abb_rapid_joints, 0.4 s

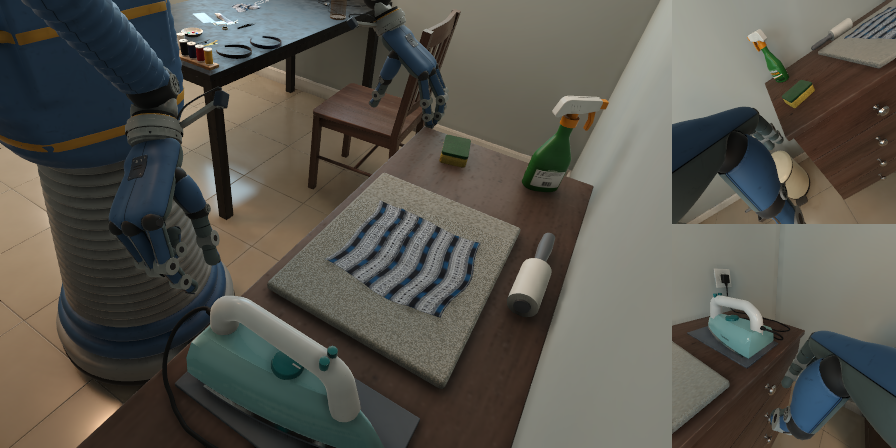R joints 110 11 34 121 58 81 19, 611 -228 172, 44 6 -89, 27 -96 7, 27, tips 27 38 198, 28 112 199, 11 70 120, -19 64 107. L joints 135 41 -11 109 -27 15 -16, 616 558 167, 0 0 -100, -100 0 0, 154, tips 26 17 196, 37 -167 198, 7 -168 200, -22 -169 194. Torso joints 310. Camera 1048 -559 730, -36 66 -65, 84 54 8
T_ROB_R: MoveAbsJ [110.2,11.5,34.2,121.4,58.4,80.7,19.3], vmax, fine, tool0;
T_ROB_R: g_MoveTo 27.4;
T_ROB_R: Set_thumb [26.6,37.8,197.8];
T_ROB_R: Set_index [27.6,111.8,199.5];
T_ROB_R: Set_middle [10.8,70.4,120.0];
T_ROB_R: Set_ring [-18.6,64.1,106.9];
T_ROB_L: MoveAbsJ [134.6,41.2,-11.5,108.9,-26.6,14.9,-16.2], vmax, fine, tool0;
T_ROB_L: g_MoveTo 153.6;
T_ROB_L: Set_thumb [26.4,17.3,196.4];
T_ROB_L: Set_index [37.1,-167.0,198.5];
T_ROB_L: Set_middle [7.0,-167.7,199.6];
T_ROB_L: Set_ring [-22.1,-168.6,193.7];
Set_torso [309.9];

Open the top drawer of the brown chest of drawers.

T_ROB_R: MoveAbsJ [102.7,15.0,32.6,111.0,59.0,79.7,28.3], vmax, fine, tool0;
T_ROB_R: g_MoveTo 28.0;
T_ROB_R: Set_thumb [26.6,37.3,197.9];
T_ROB_R: Set_index [27.2,112.2,199.5];
T_ROB_R: Set_middle [10.8,70.4,120.2];
T_ROB_R: Set_ring [-18.6,64.1,107.1];
T_ROB_L: MoveAbsJ [134.6,41.2,-11.5,108.8,-26.6,14.8,-16.2], vmax, fine, tool0;
